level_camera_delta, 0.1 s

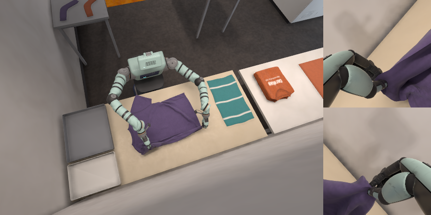R -67 1250 133, 13 95 -29, 39 -32 -86, 0, tips 14 37 103, 18 49 106, 4 45 104. L 411 1346 320, 3 99 -12, -24 12 96, 0, tips 16 -36 103, 19 -48 106, 7 -45 105. Base. Camera 1430, 2 94 34, 100 -3 0

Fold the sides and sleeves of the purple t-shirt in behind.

R489509536508502503500t504528482i498476488m500492496 L496503513503500500500t502472483i497523488m497511494
